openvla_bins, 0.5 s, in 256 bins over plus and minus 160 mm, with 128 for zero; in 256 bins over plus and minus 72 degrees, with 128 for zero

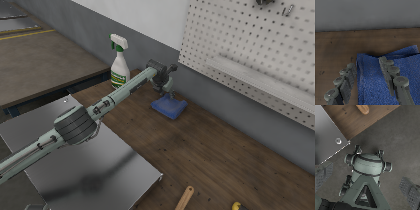R -153 234 218, -11 76 64, 4 65 -76, 116. L 46 -53 900, 20 34 92, 85 41 -34, 46. Camera 577, 11 -76 -64

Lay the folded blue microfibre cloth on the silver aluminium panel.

128 128 128 128 128 128 255 125 117 115 126 129 127 107
